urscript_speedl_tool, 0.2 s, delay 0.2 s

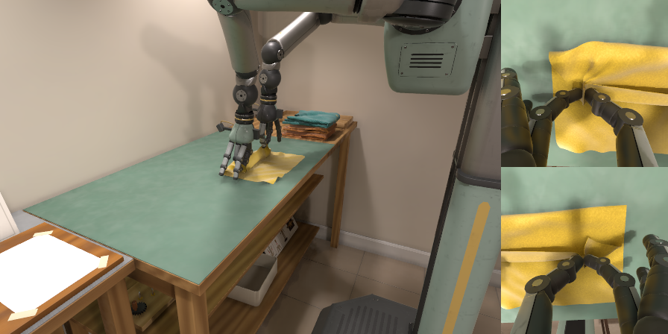R 51 330 1094, -6 100 3, 48 0 88, 0, tips 0 -10 146, 23 78 145, 0 6 148, -23 78 145. L -32 360 939, -6 100 4, 49 0 87, 0, tips 0 8 146, 23 -87 141, 0 -9 147, -23 -78 145. Base. Camera 1207, 0 36 93, 100 1 0

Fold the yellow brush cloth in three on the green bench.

speedl(in_tool([0.000, 0.000, 0.000, 0.00, 0.00, 0.00]), a=5) # right
rq_move(255) # right
set_thumb([0.000, 0.000, 0.000]) # right
set_index([0.000, 0.000, 0.000]) # right
set_middle([0.000, 0.000, 0.000]) # right
set_ring([0.000, 0.000, 0.000]) # right
speedl(in_tool([0.003, -0.010, -0.002, 0.00, 0.00, 0.00]), a=5) # left
rq_move(183) # left
set_thumb([0.000, 0.100, 0.017]) # left
set_index([0.000, -0.002, -0.002]) # left
set_middle([0.000, -0.118, 0.027]) # left
set_ring([0.000, -0.021, -0.019]) # left
set_base([0.000, 0.000, 0.00])
